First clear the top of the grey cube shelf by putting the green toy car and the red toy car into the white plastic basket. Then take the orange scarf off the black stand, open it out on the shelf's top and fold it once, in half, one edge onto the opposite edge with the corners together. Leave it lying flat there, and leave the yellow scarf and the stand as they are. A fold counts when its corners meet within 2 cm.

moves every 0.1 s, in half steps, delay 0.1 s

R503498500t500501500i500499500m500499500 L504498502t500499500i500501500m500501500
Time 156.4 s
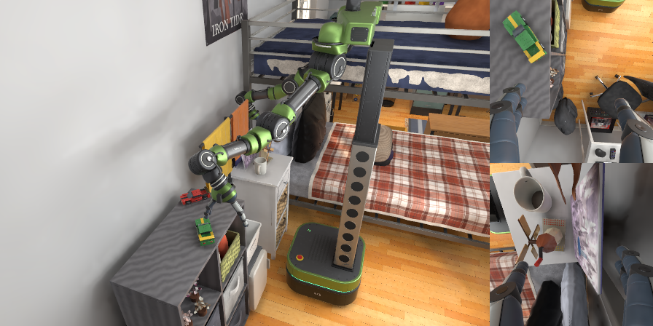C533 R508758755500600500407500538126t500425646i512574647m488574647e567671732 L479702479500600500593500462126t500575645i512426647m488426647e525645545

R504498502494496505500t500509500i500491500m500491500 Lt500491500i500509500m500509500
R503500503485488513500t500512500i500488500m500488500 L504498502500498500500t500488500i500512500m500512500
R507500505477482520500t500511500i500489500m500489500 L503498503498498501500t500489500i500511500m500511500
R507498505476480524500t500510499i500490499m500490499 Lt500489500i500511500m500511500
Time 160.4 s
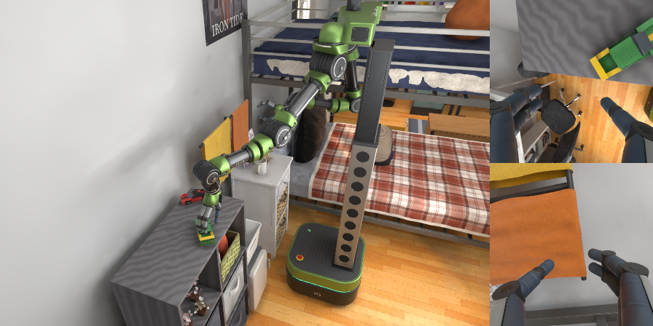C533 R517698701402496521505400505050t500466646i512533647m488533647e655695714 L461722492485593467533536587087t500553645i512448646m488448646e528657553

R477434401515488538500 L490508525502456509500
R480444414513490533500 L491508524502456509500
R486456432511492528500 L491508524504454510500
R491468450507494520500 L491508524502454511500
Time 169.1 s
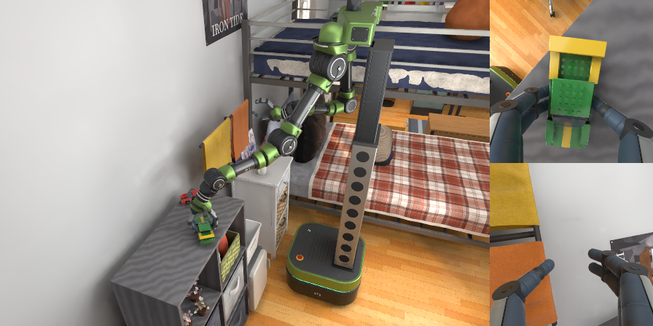C533 R512684682405469512530405496050t500466646i512533647m488533647e646697716 L450750519504599486404500472055t500536645i512464646m488463646e539680575

L512456532502518499500
L517464546500526497500
L519474558500534497500
L523484568500540497500
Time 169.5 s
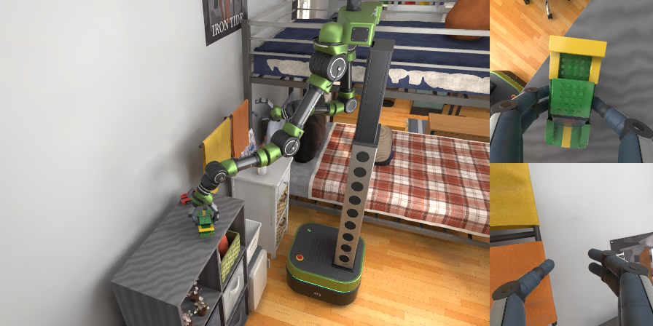C533 R512684682406469512530405496050t500466646i512533647m488533647e646697716 L452744524503599486401501483055t500536645i512464646m488463646e543684579

L525490574502544496500
L528492574502544496500
L528494574502546496500
L529492576502546499500
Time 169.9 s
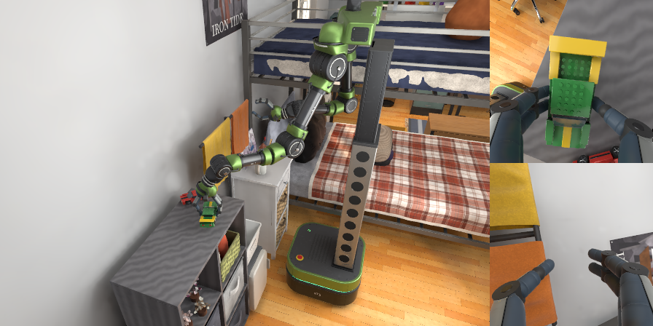C533 R512684682406469512530405496050t500466646i512533647m488533647e645697716 L456742536502599486400503509055t500536645i512464646m488463646e550689584

L529492576502546499500
L531492574502546499500
L531492574502546499500
L531492574502546499500
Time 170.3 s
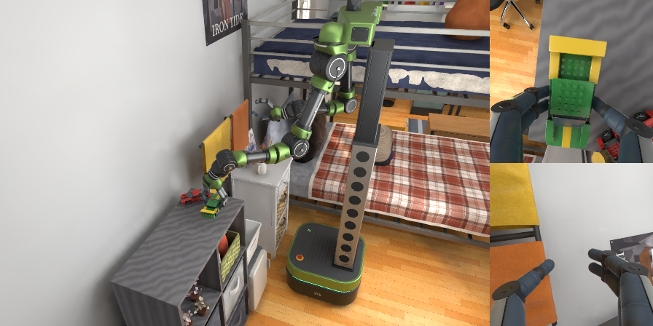C533 R512684682406469512530405496050t500466646i512533647m488533647e645697716 L460741549498599486407504536055t500536645i512464646m488463646e556692589

L531494574503546497500
L531494574503546497500
L531492574502546499500
L533492574502544499500
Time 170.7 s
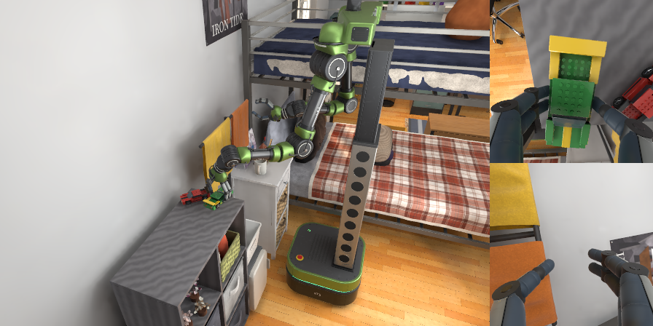C533 R512684682406469512530405496050t500466646i512533647m488533647e645697716 L465741562496599488420504560055t500536645i512464646m488463646e561695593

L533492574500544500500
L533494574503546500500
L532494573503546500500
L532496573503546500500
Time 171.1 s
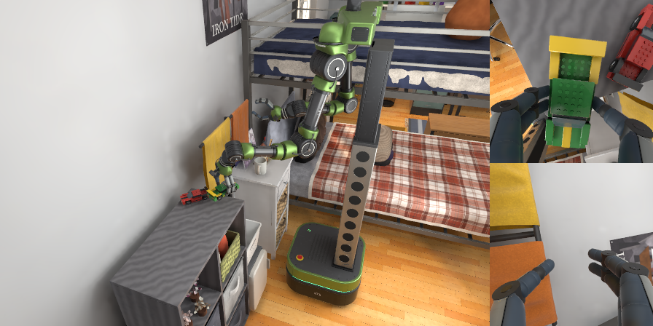C533 R512684682406469512530405496050t500466646i512533647m488533647e645697716 L471740575493599489439504579055t500536645i512464646m488463646e566696597

L532496573501546502500
L532498573501546502500
L529498573501546502500
L529500573503546500500
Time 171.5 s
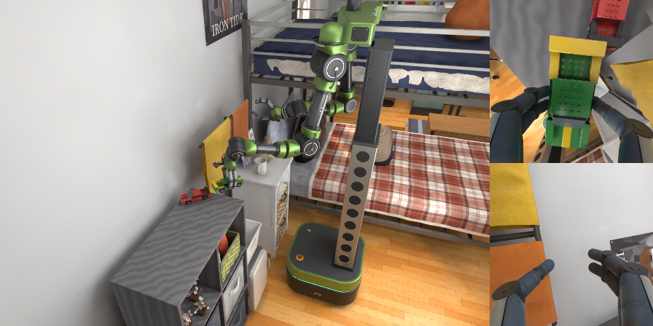C533 R512684682406469512530405496050t500466646i512533647m488533647e645697716 L475740587489599492463503593055t500536645i512464646m488463646e570697599

L526500573503546500500
L526502573503546500500
L525504574503544500500
L525504574503544500500t500467489
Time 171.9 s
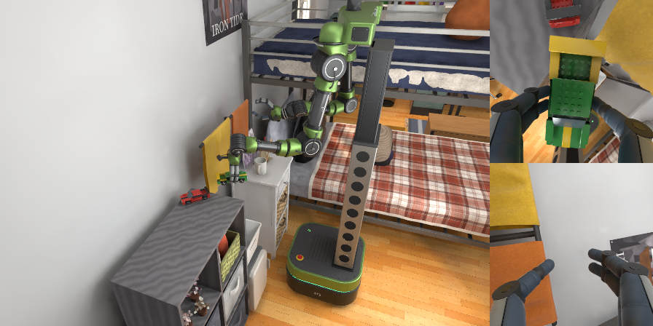C533 R512684682406469512530405496050t500466646i512533647m488533647e645697716 L480740600487599496490502599055t500536645i512464646m488463646e573698601

L524504572503546500500
L524504570503546500500
L523506568503544500500
L520504562503538500500
